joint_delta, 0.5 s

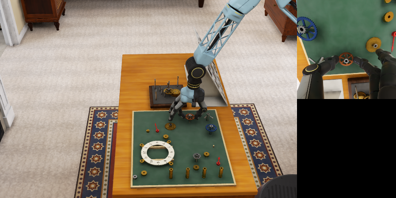R joints 10 47 13 107 -21 27 11, 697 11 55, 3 1 -100, 99 12 3, 39, tips 0 -33 175, 30 94 176, 0 29 178, -30 95 176. Torso joints 606. Camera 600 1388 1205, 17 -78 -61, -98 -21 -1

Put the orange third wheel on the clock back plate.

R523469524486506547501486t500506499i500500500m500492498r500500500
